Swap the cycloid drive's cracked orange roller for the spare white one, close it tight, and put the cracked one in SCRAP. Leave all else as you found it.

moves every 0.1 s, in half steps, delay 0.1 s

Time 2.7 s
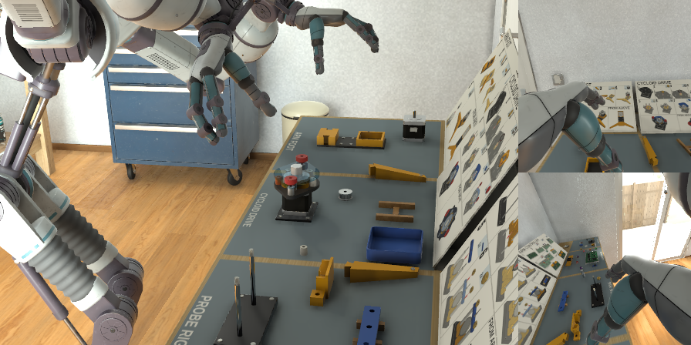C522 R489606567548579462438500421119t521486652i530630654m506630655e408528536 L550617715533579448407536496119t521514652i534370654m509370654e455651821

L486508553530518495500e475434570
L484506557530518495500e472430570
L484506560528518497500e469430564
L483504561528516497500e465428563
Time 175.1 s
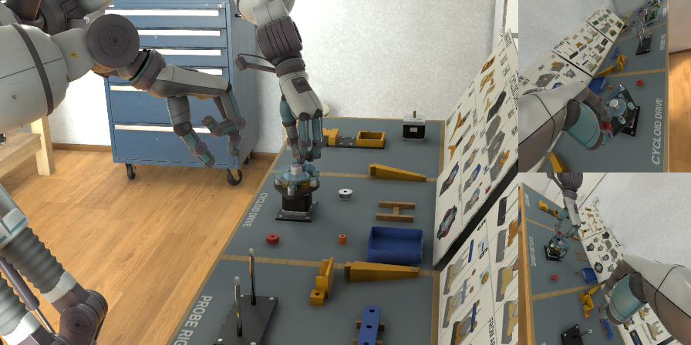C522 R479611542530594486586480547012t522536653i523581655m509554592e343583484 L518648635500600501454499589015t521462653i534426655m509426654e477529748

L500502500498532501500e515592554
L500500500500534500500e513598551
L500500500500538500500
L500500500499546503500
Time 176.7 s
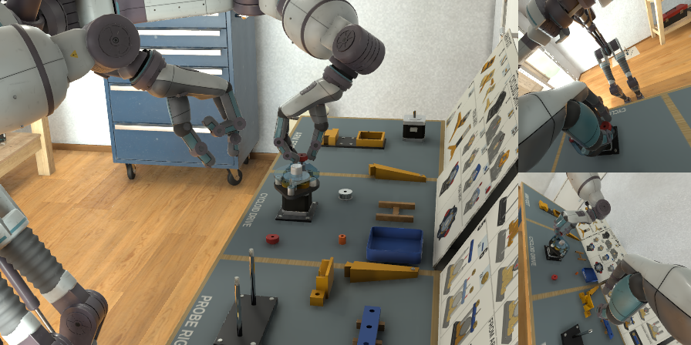C522 R479611542530594486586480547012t522536653i523581655m509554592e343584484 L518648636499600498600501499015t521462653i534426655m509426654e495574727

L503502501505604496500
L502502499505602496500e498454441
L502500499503578497500e495440455
L502500499503538497500
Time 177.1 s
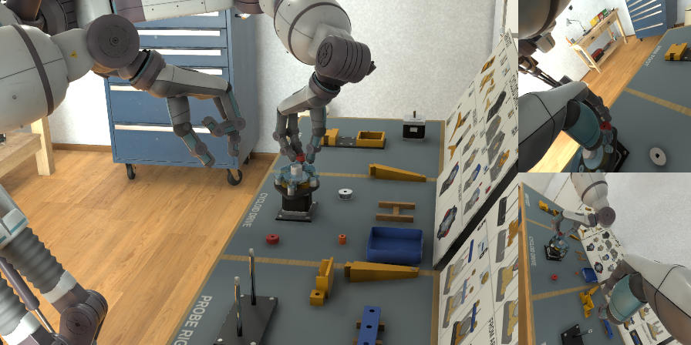C522 R479611542530594486586480547012t522536653i523581655m509554592e343584484 L518648635499600498571500430015t522462653i534426655m509426654e496568712

hold
L503500501
L503500501501500497500
Lt500492498i499503499m500505498
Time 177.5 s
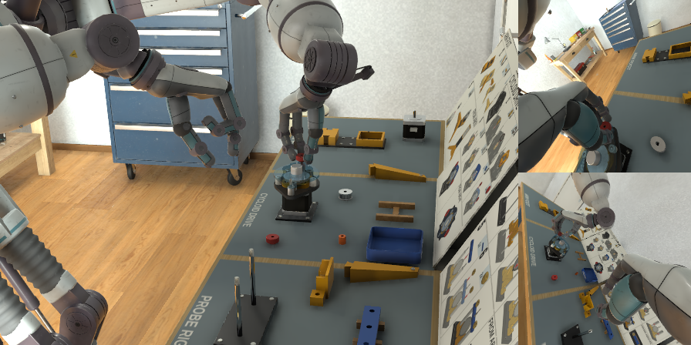C522 R479611542530594486586480547012t522536653i523581655m509554592e343584484 L518648635499600500558500419015t522462653i534426655m509426654e495564710

Lt501500500i500499500m500501500
L503498501499498498500t500501500m500499500
L503496501
L503494501500472500500t500501500i500499500m500499500
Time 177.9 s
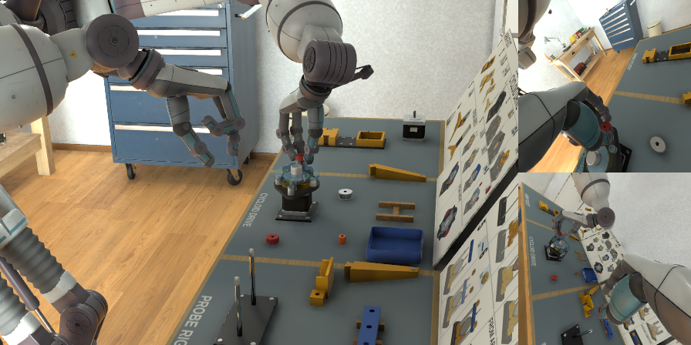C522 R479611542530594486586480547012t522536653i523581655m509554592e343584484 L518648635500600500558500419019t522464654i534424655m509425655e495564710

L500496500502430499500e500510522
L503500501500400500500t500504500i500495500m500496500
L503500501500390500500t500503500i500495500m500494499e498518561
L501502504498388501500t500501500m500494499e493508578
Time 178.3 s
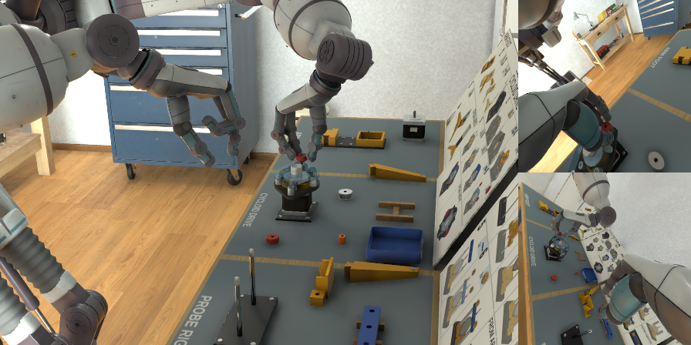C522 R479611542530594486586480547012t522536653i523581655m509554592e343583484 L518647635501600500588499452023t522465653i534422655m509422655e496566714

L501498502498388501500m500498500
L499498503496388501500e481500606
L499498503496390501500e473488609
L501496502496390501500e467482609
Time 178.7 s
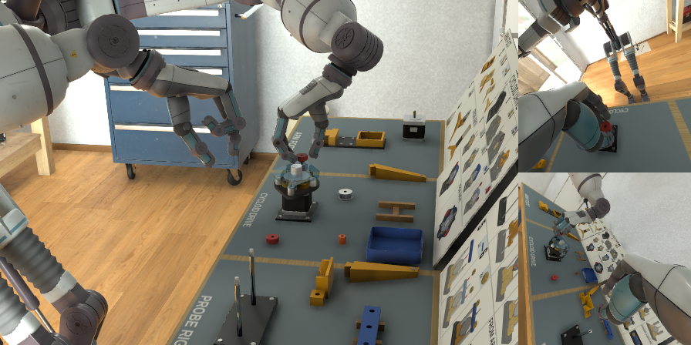C522 R479611542530594486586480547012t522536653i523581655m509554592e343584484 L518648635501600502595499533028t522466653i534418655m509418654e493567732

L498498501496388500500e461472605
L498500501496394500500e460458591
L498498501496408500500e462440562
L498498501496418500500
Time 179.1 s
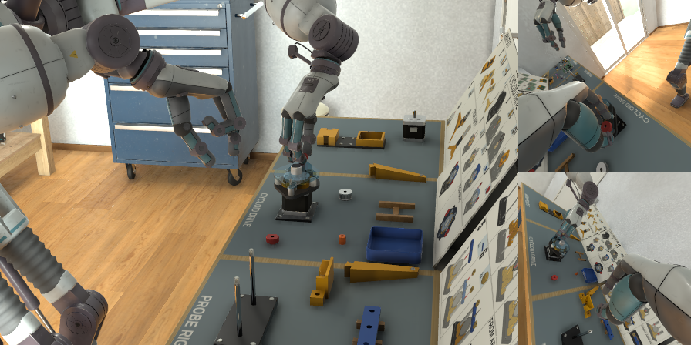C522 R479611542530594486586480547012t522536653i523581655m509554592e343583484 L518648636500600502541498591028t522466653i534418655m509418654e486559752

L498500501497436499500
L497498499497458499500e481436496
L498502501497472499500
L500500500499474498500
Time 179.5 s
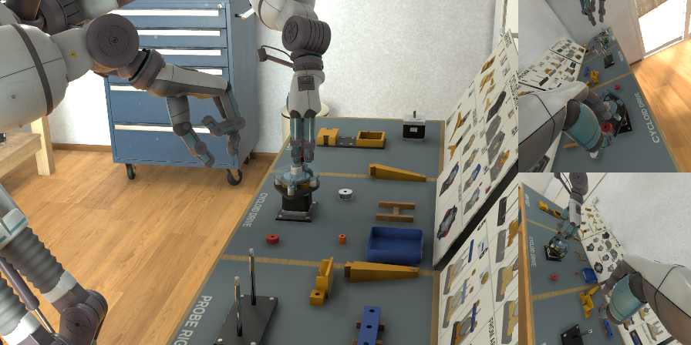C522 R479611542530594486586480547012t522536653i523581655m509554592e343583484 L518647635499600501494499600028t522466653i534418655m509418654e480545755

L501500502499474498500
L497500499500474500500
L498500501500474500500
L501498502502474499500e482430447
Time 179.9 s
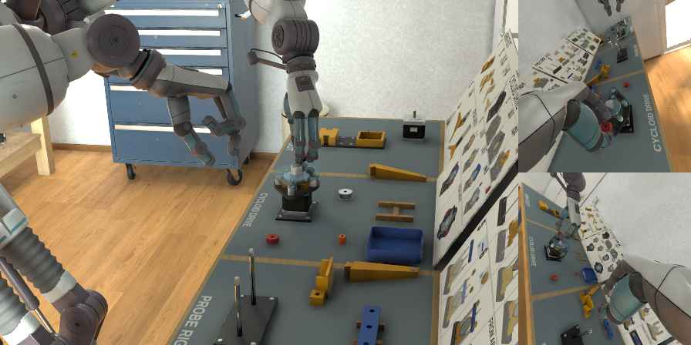C522 R479611542530594486586480547012t522536653i523581655m509554592e343583484 L518648636499600500475500597028t522466653i534418655m509418654e478532749

L501500502502476499500e487456466
L498502501500476500500e494478483
L500498500499476498500e495486491
L498500501500476500500
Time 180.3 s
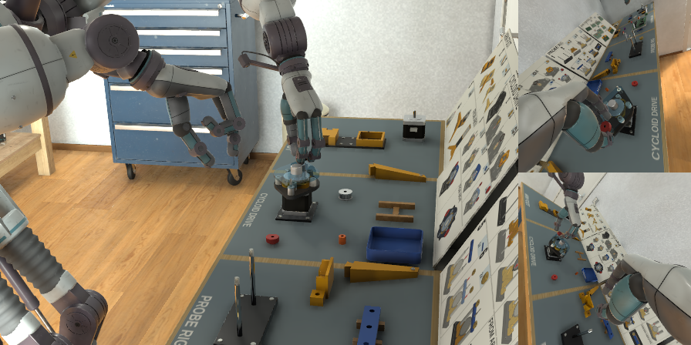C522 R479611542530594486586480547012t522536653i523581655m509554592e343584484 L518648636499600500457500590028t522466653i534418655m509418654e475522742

L499500498500476500500
L501498497500476500500e510540537
L502500499500476500500e513548538
L503500501500476500500e511548534
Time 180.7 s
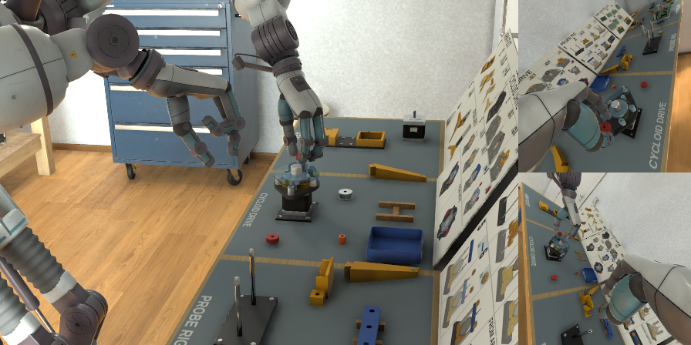C522 R479611542530594486586480547012t522536653i523581655m509554592e343584484 L518647635499600500441500581028t522466653i534418655m509418654e476526746

L501500502499476498500e510546526
L497500499501468497500e514554525
L499500498502446499500e522564513
L500502500500426500500
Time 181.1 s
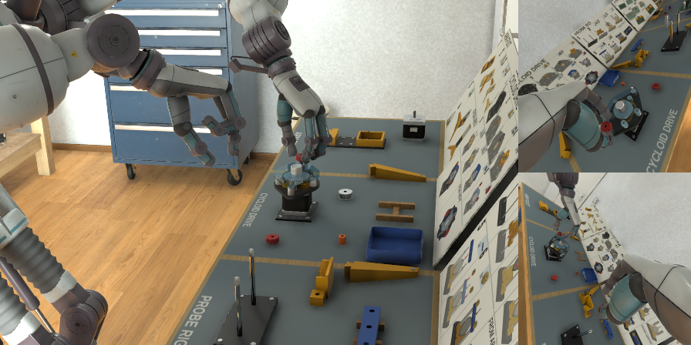C522 R479611542530594486586480547012t522536653i523581655m509554592e343584484 L518647636500600500426500567028t522466653i534418655m509418654e478536752

L502500499500412500500e527512442
L501500497502400499500
L499502496504392499500e533492386
L499502496504390500500e530492377
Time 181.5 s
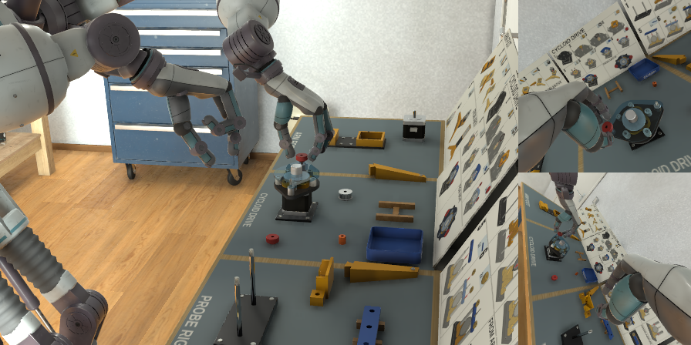C522 R479611543530594486586480547012t522536653i523581655m509554592e343584484 L518647636499600498400499509028t522466653i534418655m509418654e484543743

L499502498504390500500
L498502501504390500500e523518393
L500502500505390502500e514508398
L499502498505392502500t500499500i500501500e510512410
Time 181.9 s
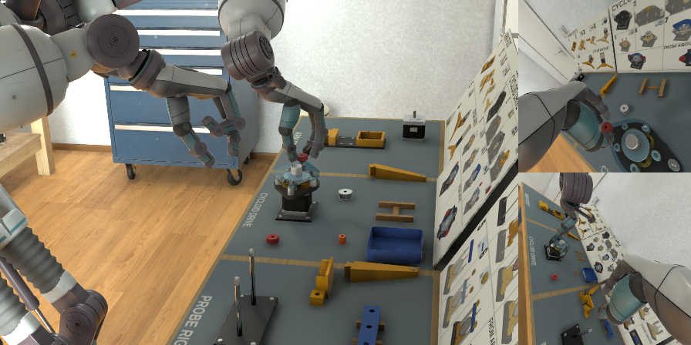C522 R479611542530594486586480547012t522536653i523581655m509554592e343583484 L518647636500600498426499432028t522466653i534418655m509418654e490544721

L497504497505420502500i500505500m500504500
L499506498i499506500m500505500
Li499506500m500505500
Lt500499500i500501500m500501500
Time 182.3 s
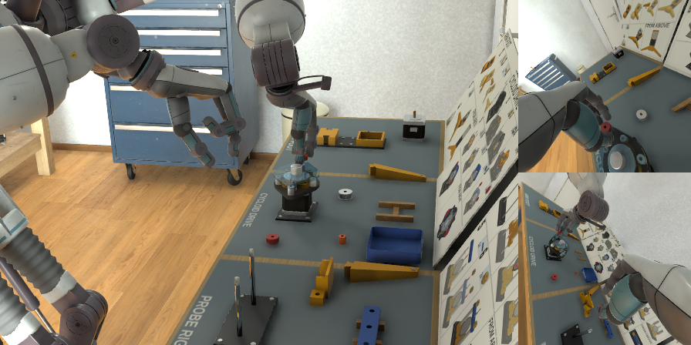C522 R479611542530594486586480547012t522536653i523581655m509554592e343584484 L518648635500600500474500403023t522466654i534423655m509421654e492547710

L498500501500502500500t500494499i500502499m500501499
Lt500488497i499505498m500503498
L500502500500530500500t501482495i499507497m499506497e496488512
L500500500500574500500e490472536
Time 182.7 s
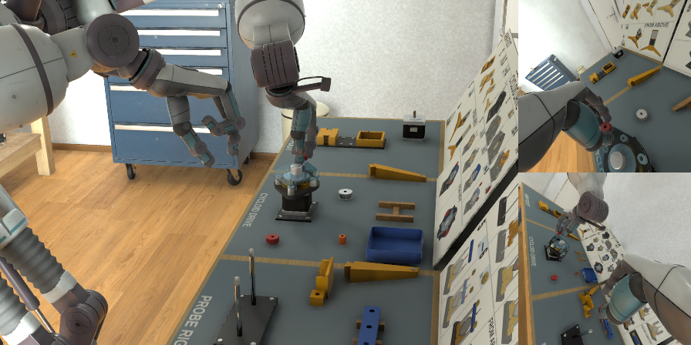C522 R479611542530594486586480547012t522536653i523581655m509554592e343584484 L518648636500600500473500404018t522464653i533425654m509424653e492547709

L499498503500602500500i499507498m500505499e485464561
L499500503498610501500
L499500503498612501500e480480598
L499500503497612499500i499508498e475484606
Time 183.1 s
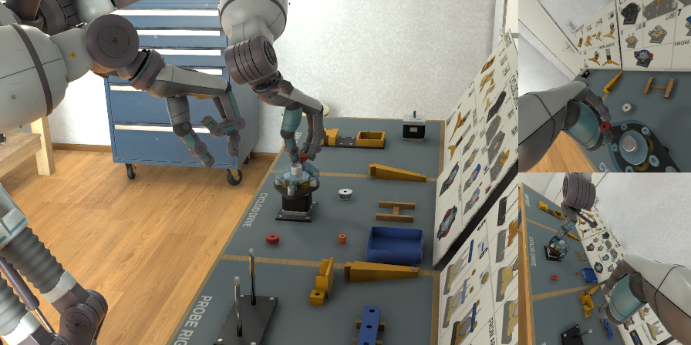C522 R479611542530594486586480547012t522536653i523581655m509554592e343583484 L518648635499600501419500441016t522462653i534425654m509425653e489542720

L499500503497610499500
L499500503496610501500e469508619
L499500503496604501500e468506605
L499500503496590500500e471502580
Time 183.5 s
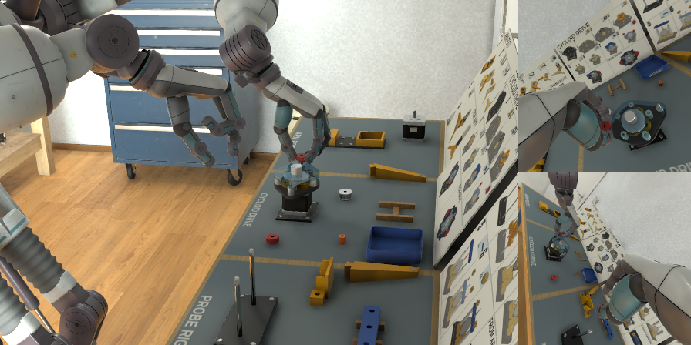C522 R479611542530594486586480547012t522536653i523581655m509554592e343583484 L518648635500600502402499519016t522462653i534426655m509425653e484540742

L498500501496580501500
L498500501496566501500e480480527
L498500501496548501500e485464499
L498500501499538503500
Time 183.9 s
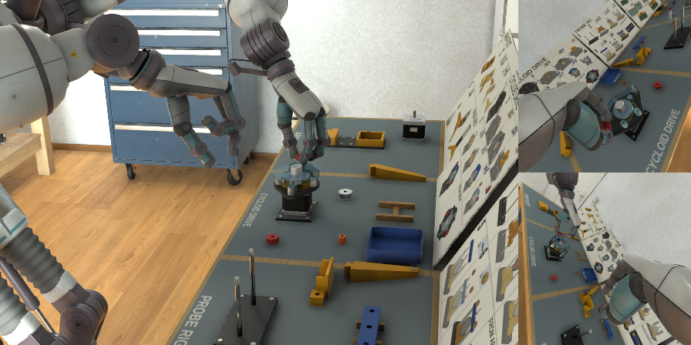C522 R479611542530594486586480547012t522536653i523581655m509554592e343584484 L518648636501600501430500572016t522461653i534425655m509425654e479538753

L498500501499534503500
L500500500498534501500
L500500500500534500500e502510506
L500500500500536500500e511560539
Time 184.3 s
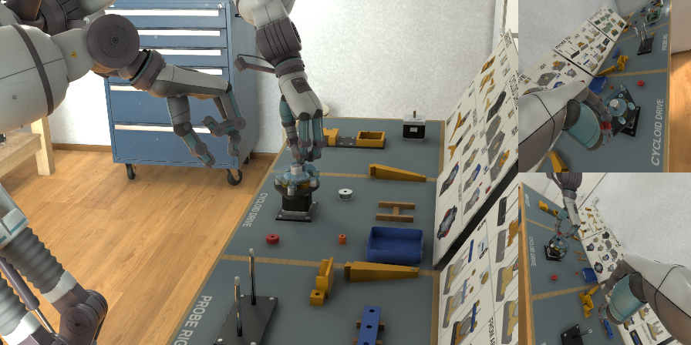C522 R479611542530594486586480547012t522536653i523581655m509554592e343584484 L518648636500600500452500588016t522461653i534425655m509424654e477531749

L500500500499540503500e516602558
L502500499498542501500e516616554
L502500499500544500500
L500498500500544500500
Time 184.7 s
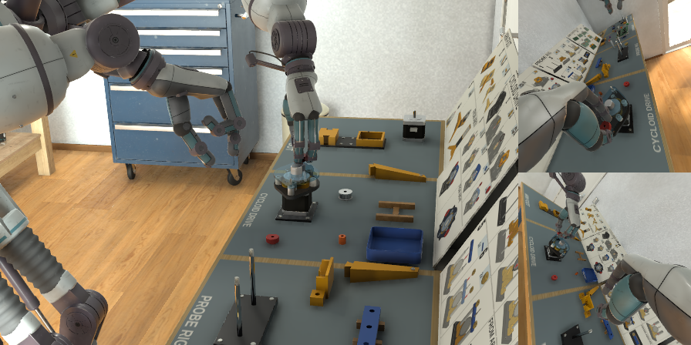C522 R479611543530594486586480547012t522536653i523581655m509554592e343584484 L518648636500600500479500598016t522462653i534426655m509425654e480549759

L500498500500550500500
L502500499500562500500t501486496m499506497e520562484
Re503502501 L502500499500572500500
L502500499501582502500
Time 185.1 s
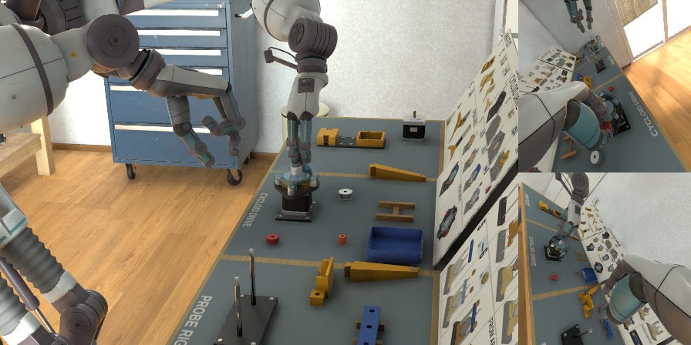C522 R479611542530594486586480547012t522536653i523581655m509554592e343583484 L518648636500600500518500598016t522461653i534425655m509425654e483564760

L502500499503596501500e538544421
L502500499502608499500e540524399
L502500499504610499500e537512389
L501500497504610499500e531502385
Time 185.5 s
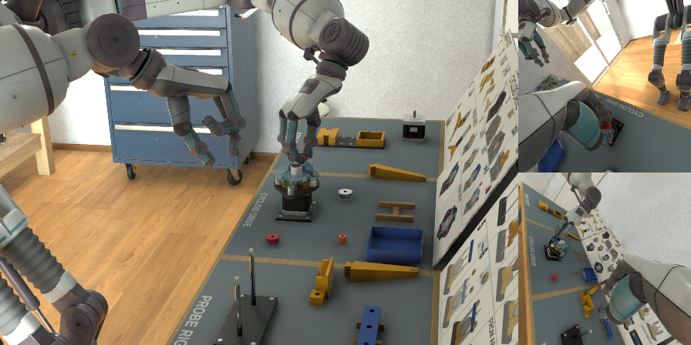C522 R479611542530594486586480547012t522536653i523581655m509554592e343584484 L518648636500600498578501563015t522461653i534425655m508425653e490574746

L501500497504610499500e524488386
L502500499506610498500e517476393
L502500499505610496500i498509497e511474406
L502500499505610496500
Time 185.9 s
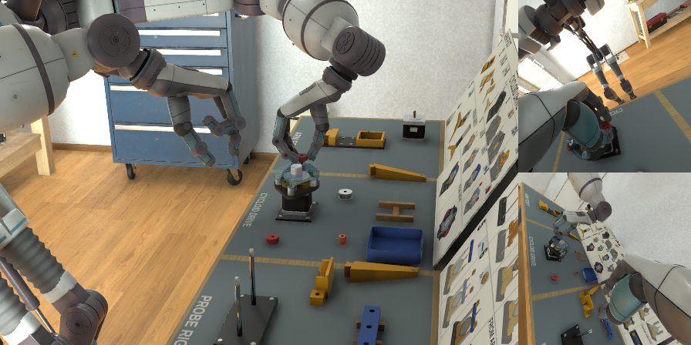C522 R479611542530594486586480547012t522536653i523581655m509554592e343584484 L518649636499600498599501486015t522461653i534426655m508425653e495573724

L500500500505612496500e499452436
L500500500505586496500e496440450
L500498500505542496500
hold
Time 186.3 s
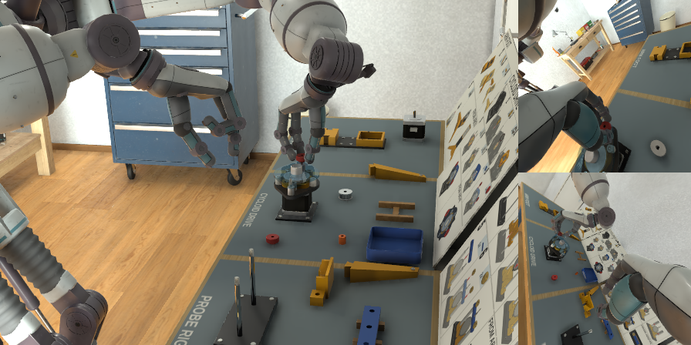C522 R479611542530594486586480547012t522536653i523581655m509554592e343584484 L518649635499600499562500422015t523462653i534426655m508426653e496565711

Lt499486496
hold
Lt500493498i499504498m500502499
Lt501500500i500499500m500501500
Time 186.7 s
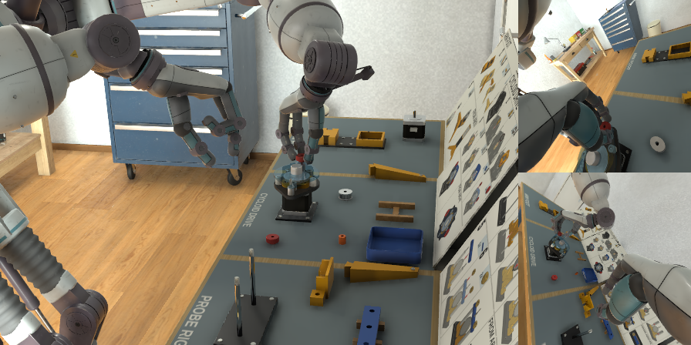C522 R479611542530594486586480547012t522536653i523581655m509554592e343584484 L518648635499600500558500419015t522462653i534426654m508426653e496564710

L501498502499498498500t501500500m500499500
L503494501t501500500i500499500
L502494499500472500500t500501500i500499500m500499500
L500496500500430500500m500499500e502514521
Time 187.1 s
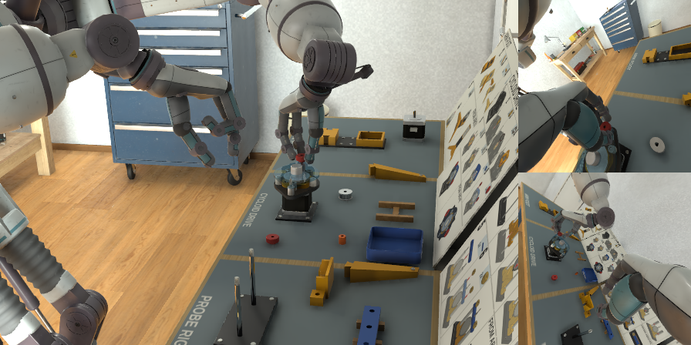C522 R479611542530594486586480547012t522536653i523581655m509554592e343584484 L518648636500600500559500419019t523464653i534424655m508424653e495564710

L501500502500400500500t500503500i500497500m500497500e501516540
L501502502500390500500e498516561
L501502502499390503500t500501500m500499500e493510576
L501498502496388501500i500497500m500499500
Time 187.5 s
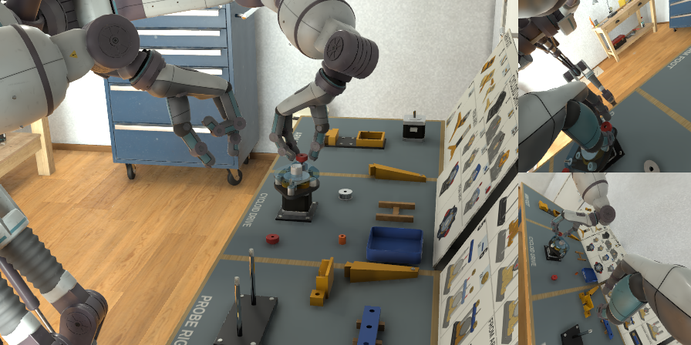C522 R479611542530594486586480547012t522536653i523581655m509554592e343584484 L518647635501600501592499461023t523465653i534422655m508422653e495567718

L501496502496388501500t499499500m501498501e481500606
L499500503496390501500t499500500e473488609
L499498503496390501500
L498498501496388500500m500499500e461472605
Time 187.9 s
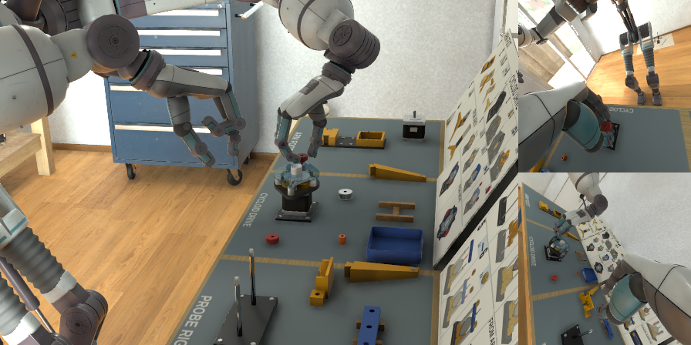C522 R479611542530594486586480547012t522536653i523581655m509554592e343584484 L518648635501600502586499551026t522466653i534419655m509419654e492566738

L498498501496394500500e461454588
L498496501496408500500e463440559
L498500501496418500500
L498500501496436500500
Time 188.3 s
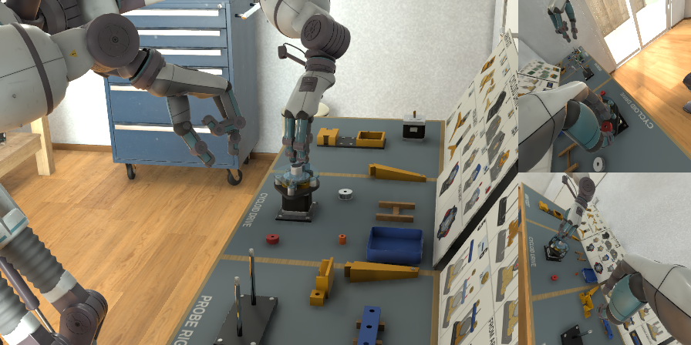C522 R479611543530594486586480547012t522536653i523581655m509554592e343584484 L518647636500600502526498597027t522466653i534418655m509418654e484556754

L498498501497458499500e481436496
L498502501499470498500
L499500498499474498500
L500500500499474498500
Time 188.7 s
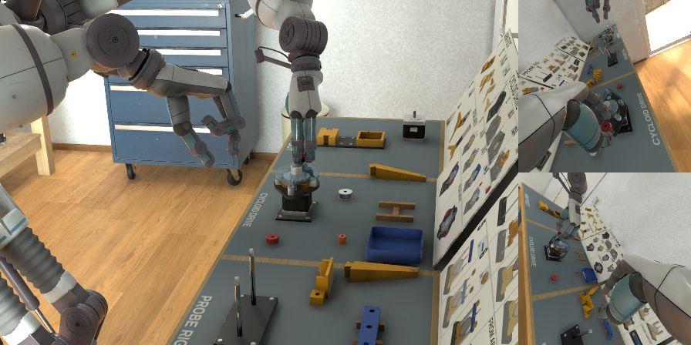C522 R479611542530594486586480547012t522536653i523581655m509554592e343584484 L518648635500600501489499599027t522466653i534418655m509418654e480542754

L498500501500474500500e485424454
L498500501500474500500
L501500502502474499500e483432451
L501500502502476499500e490464474
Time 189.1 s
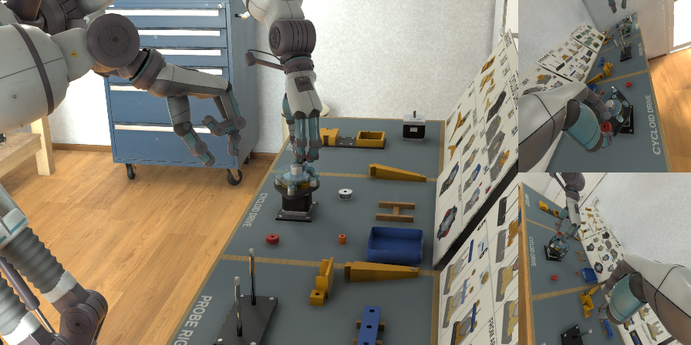C522 R479611542530594486586480547012t522536653i523581655m509554592e343584484 L518648635499600500469500595027t522466653i534418655m509418654e477527745

L498500501500476500500e493482488
L501500502500476500500e495486491
L498500501500476500500
L499498498500476500500
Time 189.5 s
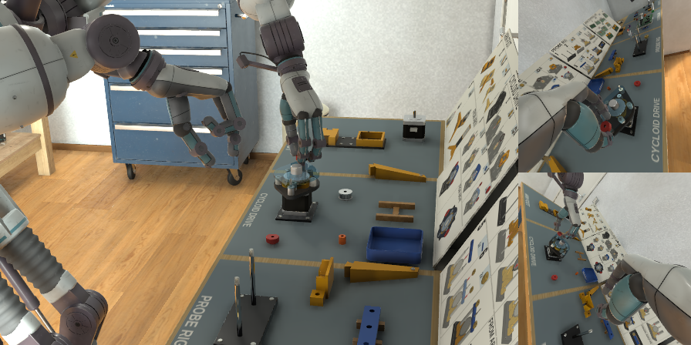C522 R479611542530594486586480547012t522536653i523581655m509554592e343584484 L518648636499600500453499588027t522466653i534418655m509418654e475522742

L499500498500476500500e511548541
L502500499499476498500e513556544
L503500501499476498500e512550536
L500498500500476500500e510544526
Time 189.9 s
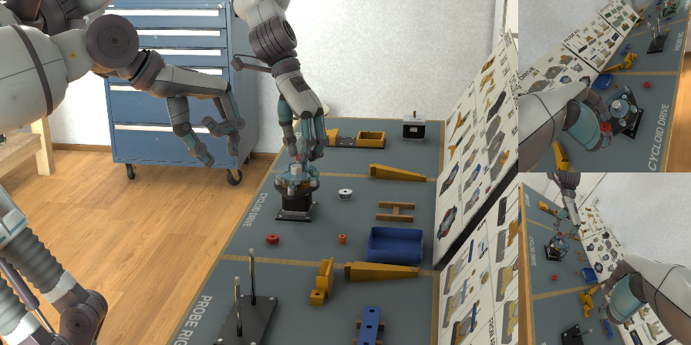C522 R479611542530594486586480547012t522536653i523581655m509554592e343584484 L518648635499600500437500578027t522466653i534418655m509418654e477529748

L499500498502466499500e516558524
L499502498502444499500e521560511
L502500499500424500500
L500500500500410500500e528512440
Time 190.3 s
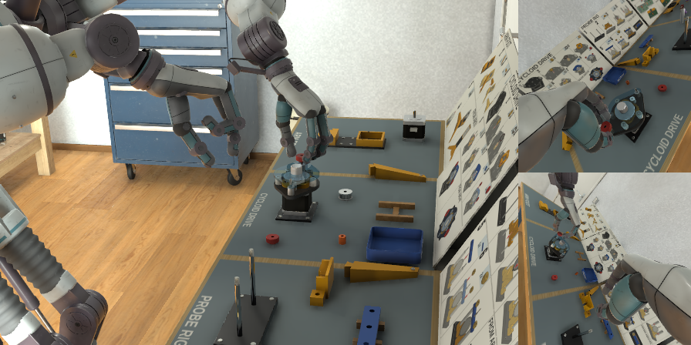C522 R479611542530594486586480547012t522536653i523581655m509554592e343584484 L518648636499600500417499556027t522466653i534418655m509418654e480541753

L499500498502400499500e531496409
L499502496504392499500e533494386
L499502496506390498500e531498381
L501500497506390500500e526506385
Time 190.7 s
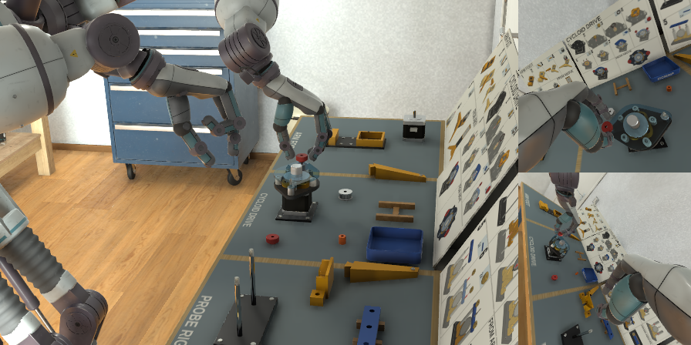C522 R479611542530594486586480547012t522536653i523581655m509554592e343584484 L518647636499600498401499486027t522466653i534418655m509418654e486542737

L500502500504390500500e522516395
L498502501505390502500e514510398
L499502498505392502500i500501500e509508413
L499502496503424501500i500504500m500504500
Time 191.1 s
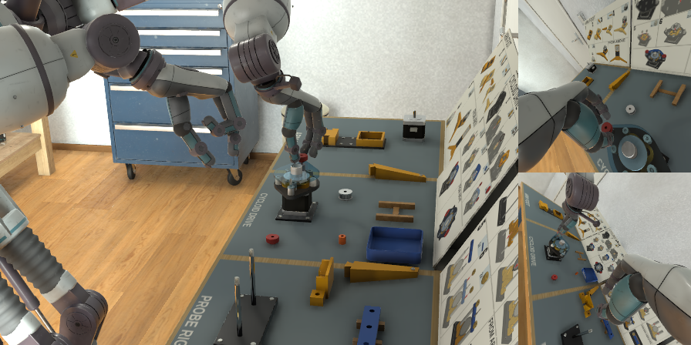C522 R479611542530594486586480547012t522536653i523581655m509554592e343584484 L518648636500600498444499417028t522466653i534418655m509418654e491545716

L499508498i500505500
Li500505500m500505500
Li500501500m501500500
L498500501503502501500t500494499i499502499m500501499
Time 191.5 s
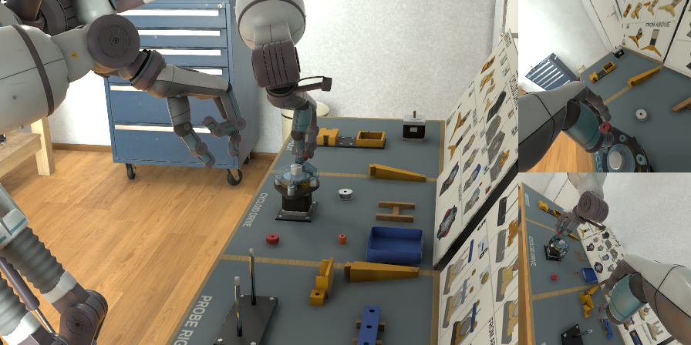C522 R479611542530594486586480547012t522536653i523581655m509554592e343584484 L518648636500600499474499403023t522466653i534423655m509423654e492547709

L499500498503504501500t501488497i499504498m500504498
L501502497500534500500t501483496i499507498m499507498
L501500502498578501500e491476542
L500498504498604501500
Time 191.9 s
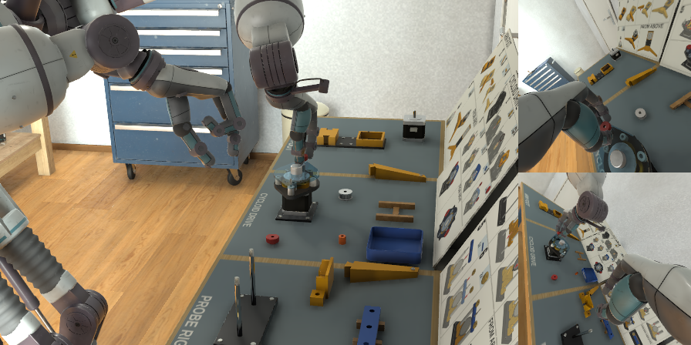C522 R479611542530594486586480547012t522536653i523581655m509554592e343584484 L518649635500600500463500407017t522462652i533425654m509425653e492546710

L499500503497610499500i499506498m500505498e482472582
L499500503497610499500t501485496i499507498m500505498
L499500503497610499500t500485496e475490608
L499500503498610501500e471496614
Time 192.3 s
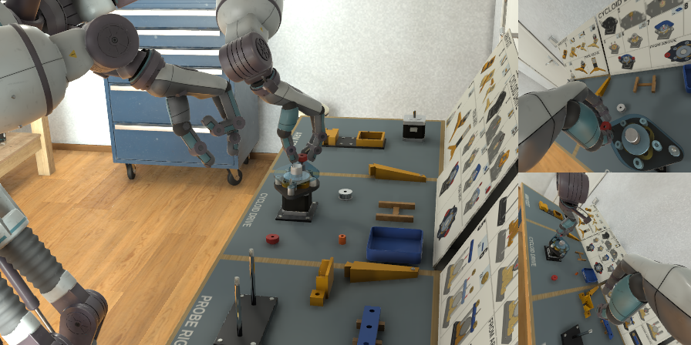C522 R479611542530594486586480547012t522536653i523581655m509554592e343584484 L518648635500600501408500461016t523462653i534425654m509426653e488541726

L499500503496610501500e467504615
L499500503496602500500
L498500501496588500500e473504575
L498500501496578501500
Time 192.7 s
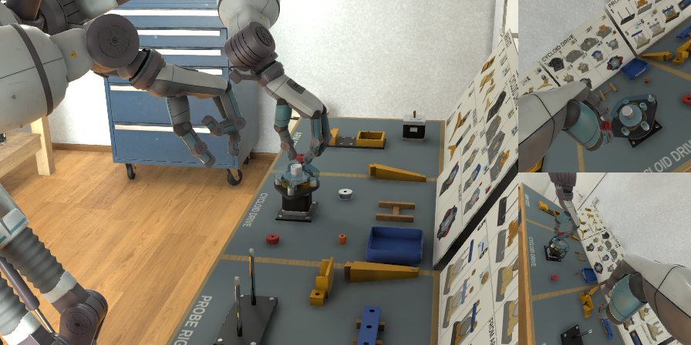C522 R479611542530594486586480547012t522536653i523581655m509554592e343584484 L518648636500600502408500539016t523461653i534425654m509425654e482541748

L500500500497562503500e482478524
L500500500497546503500e486462492
L498500501499536503500e488454481
L498500501498534501500
